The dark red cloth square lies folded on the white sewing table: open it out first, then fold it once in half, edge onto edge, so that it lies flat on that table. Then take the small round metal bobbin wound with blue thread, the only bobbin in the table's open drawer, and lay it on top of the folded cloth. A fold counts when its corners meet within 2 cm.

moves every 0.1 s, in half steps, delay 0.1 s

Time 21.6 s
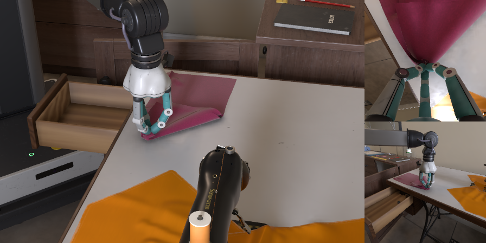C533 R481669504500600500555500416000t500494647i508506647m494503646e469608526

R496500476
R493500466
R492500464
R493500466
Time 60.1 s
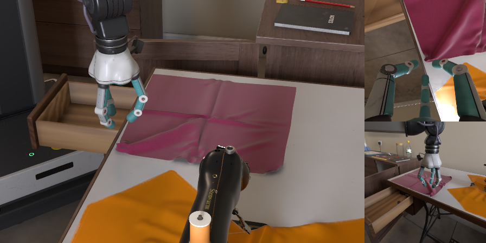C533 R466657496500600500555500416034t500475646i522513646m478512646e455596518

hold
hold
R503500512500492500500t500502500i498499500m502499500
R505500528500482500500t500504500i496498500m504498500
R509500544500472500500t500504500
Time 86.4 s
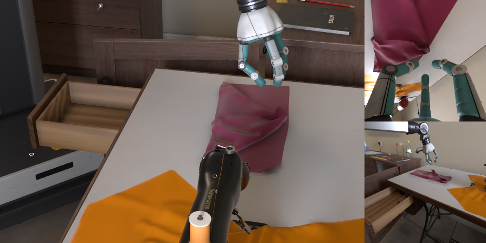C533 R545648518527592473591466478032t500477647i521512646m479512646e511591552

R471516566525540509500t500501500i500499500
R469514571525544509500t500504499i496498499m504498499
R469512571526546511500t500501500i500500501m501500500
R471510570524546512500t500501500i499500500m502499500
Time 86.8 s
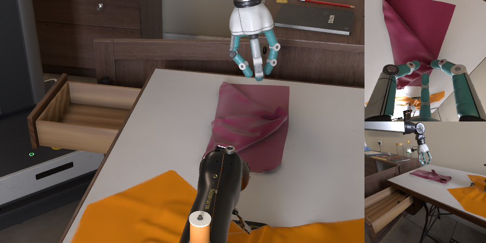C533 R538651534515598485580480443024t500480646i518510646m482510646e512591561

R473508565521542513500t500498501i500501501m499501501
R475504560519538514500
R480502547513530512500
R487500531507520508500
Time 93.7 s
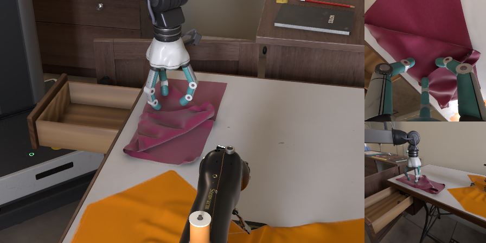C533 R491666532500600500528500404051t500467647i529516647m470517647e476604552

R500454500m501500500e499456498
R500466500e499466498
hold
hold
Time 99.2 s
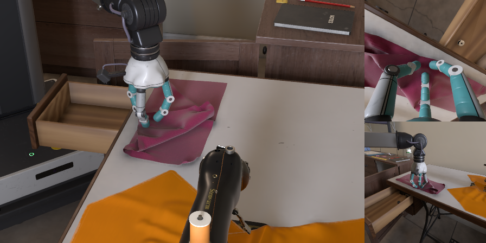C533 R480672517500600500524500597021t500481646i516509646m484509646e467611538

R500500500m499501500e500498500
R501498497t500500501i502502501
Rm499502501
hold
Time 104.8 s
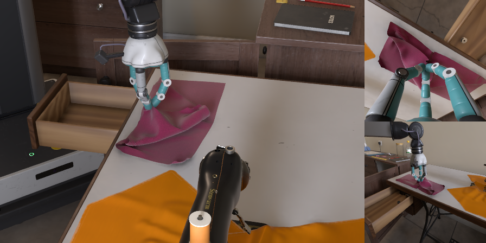C533 R482660514508598483525515596000t500493647i506505646m493506647e463600547

R517468467459500478500
R521470452467500483500
R531480438478500489500
R534502430500500500500
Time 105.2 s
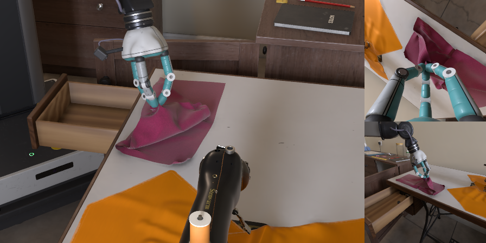C533 R486654505520589458528536589000t500493647i506505646m493506647e461600550

R533520432519500509500
R527522446525500514500
R518516465522500511500
R508508484
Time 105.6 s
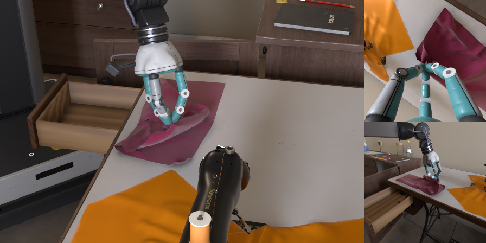C533 R493658492515594469526527593000t500493647i506505646m493506647e471600530

hold
R498500501
hold
hold
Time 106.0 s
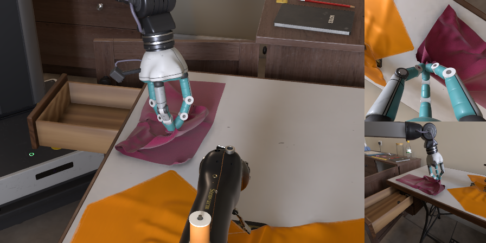C533 R493658491514595472526524593000t500493647i506505646m493506647e472600529

hold
R500502500
R500512500e501512497
R500528500501500502500e501526497
R500540500e501538497
R500542500e499542498
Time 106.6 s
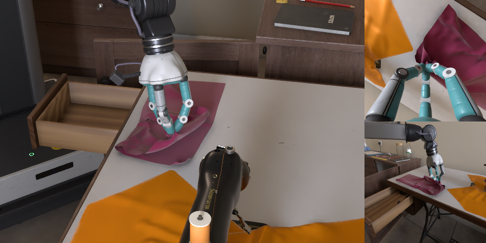C533 R493662491513595472526524594000t500493647i506505646m493506647e472605529

R500534500e497534499
hold
hold
R500498500
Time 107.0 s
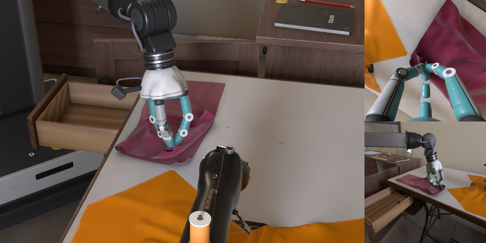C533 R493668491513595472526524594000t500493647i506505646m493506647e472609529

hold
hold
R501500497
R508502488
R514502477
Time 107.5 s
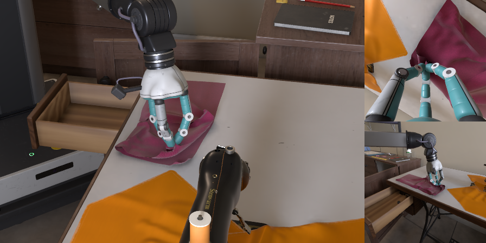C533 R493668490513595472526524594000t500493647i506505646m493506647e473609528

R516500472
R514498475
R509498485
hold
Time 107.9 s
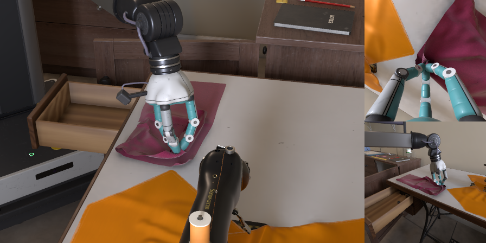C533 R497668485513595472526524594000t500493647i506505646m493506647e476609523

R500500500
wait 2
Rt500505497i497497497m505495496
Rt500496498i504501499m498500498
Rt500486499i512505500m489504499
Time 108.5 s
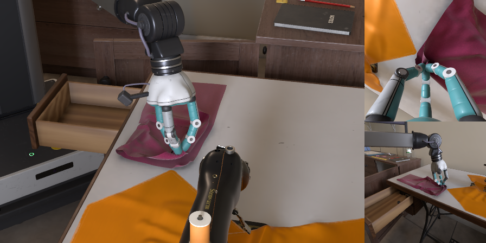C533 R497668485513595472526524594001t500493647i507505645m492506646e476609523

Rt500483500i514507501m487506500
Rm489506501
hold
hold
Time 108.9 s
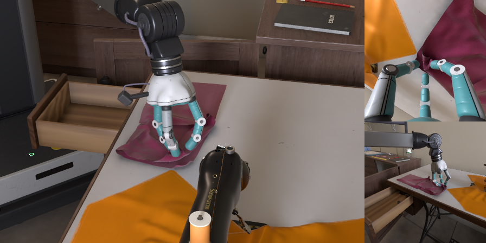C533 R497668485513595472526524594029t500477647i519511646m481511646e476609523

hold
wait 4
R500496500
R500482500e497482499
R500464500e497466499
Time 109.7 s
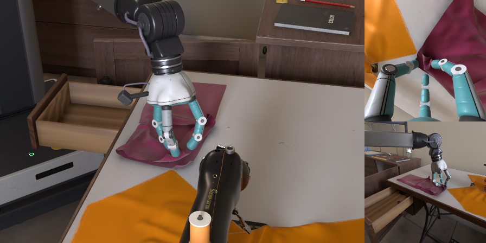C533 R497666485513595472526524594032t500476647i520512646m479512646e476608523

R500452500e498456501
R500448500e496454502
R500454500e497456499
R500464500502500499500e499464498
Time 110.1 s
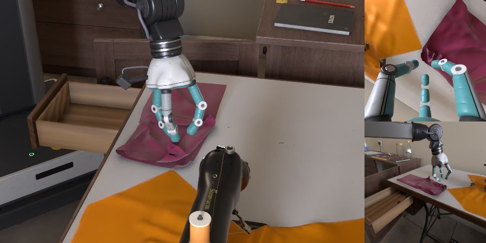C533 R497658485513595472526524593032t500476647i520512646m479512646e476600523

R500482500e499482498
hold
hold
hold
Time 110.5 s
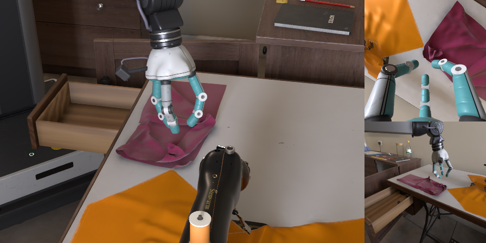C533 R497654485513595472526524594032t500476647i520512646m479512646e476596523

hold
R491502515504510500500t500503500i498499500m502499500
R483504533510520498500t500505500i496498500m504498500
R472506553516532498500m504498500
R463510569522544500500t500503499i497498499m503498499
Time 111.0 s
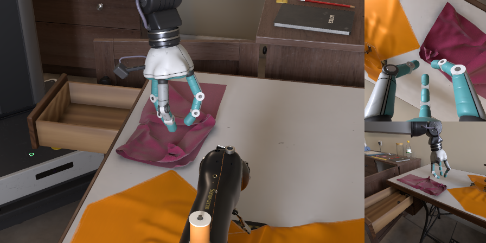C533 R494655490512596476536519592026t500479647i518511646m482511646e474596526

R457510580526552500500t500505498i494496497m506496497
R455508585527554502500t500501500i499500500m500499500
R455506581523552504500t500503499i497498499m503498499
R461504574519548505500t500503499i497498499m503498499
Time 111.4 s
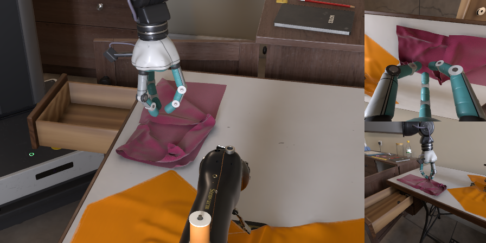C533 R485657507504599490568504573018t500483646i514508645m485508645e468596535

R471502555515536505500t500498501i502501501m498501501
R480500536510524504500m497502502
R491500519508512503500
R498500505503504501500
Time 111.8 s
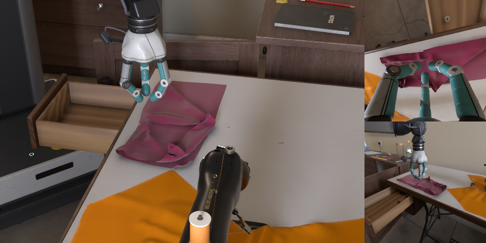C533 R479657518500600499584500555020t500482646i515509646m484509646e466596540

hold
hold
hold
R500510500e500510500
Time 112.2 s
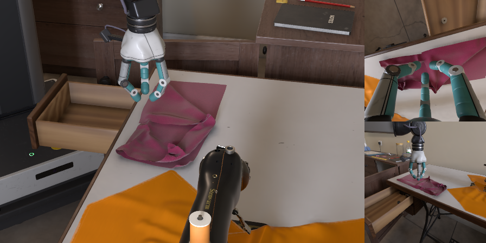C533 R479657519500600500584500554021t500481647i516509646m484509647e466596539

R500526500e500526500
R500540500e500538500
R500542500e500542500
R500530500e500532500
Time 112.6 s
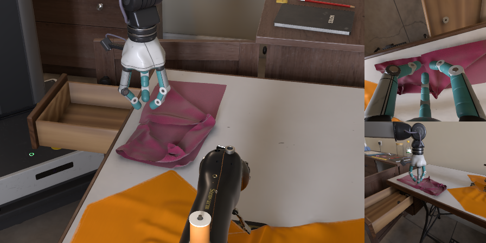C533 R479663519500600500584500555021t500481647i516509646m484509647e466600539

R500514500
hold
hold
R499498507
R495498513
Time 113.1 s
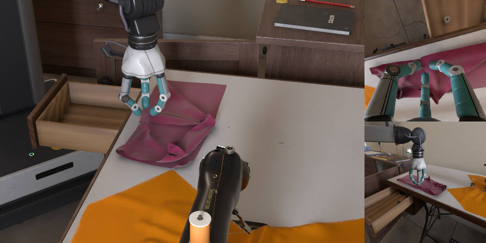C533 R479666519500600500584500555021t500481647i516509646m484509647e466605540

hold
R499500503
hold
hold
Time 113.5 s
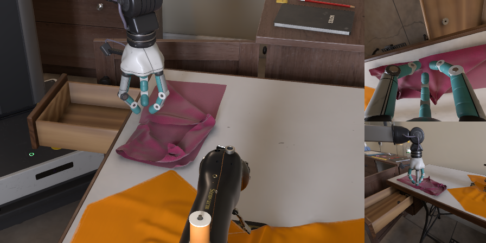C533 R478666520500600500584500555022t500481647i516509646m484509647e465604541

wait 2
R500502500
R500504500
R500506500
R500506500
R500508500
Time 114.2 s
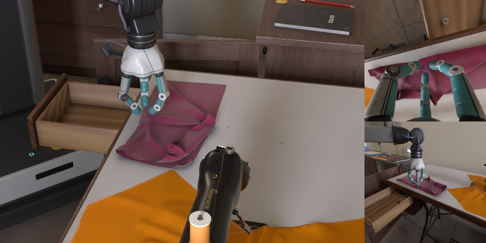C533 R478667520500600500584500555022t500481647i516509646m484509647e465605541

R500508500
R500508500
R500508500
R500510500
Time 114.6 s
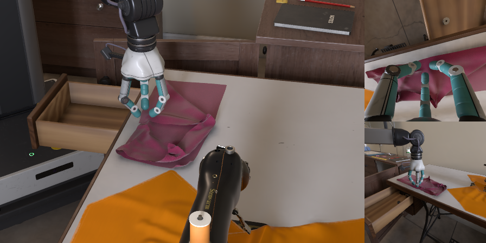C533 R478668520500600500584500555022t500481647i516509646m484509647e465607541

R500510500
R500510500
R500508500
R500508500
